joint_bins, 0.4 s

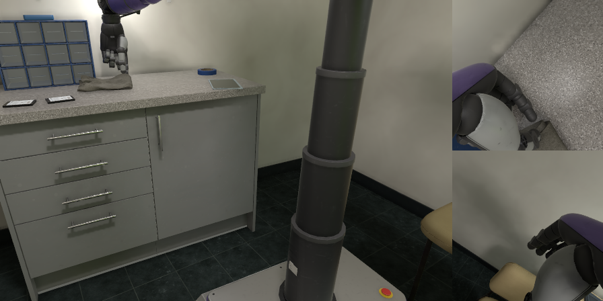R joints 69 5 -66 109 34 -114 77, 660 78 1328, 0 0 -100, 100 0 0, 168, tips 26 -18 216, 37 182 218, 7 183 219, -22 184 213, -49 181 180. L joints -40 48 125 26 14 -83 -34, -357 1108 964, -10 -55 -83, -14 -81 56, 0, tips 28 -66 214, 37 -108 216, 3 -76 126, -17 -71 113, -37 -69 101. Torso joints 760. Camera -663 -636 1231, 43 82 -39, 89 -46 0

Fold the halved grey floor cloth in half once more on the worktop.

128 128 128 128 128 128 128 255 128 128 128 128 128 128 128 128 128 128 128 128 128 128 128 128 127 128 129 128 127 128 24 126 150 135 122 111 133 130 128 130 128 128 129 128 128 130 128
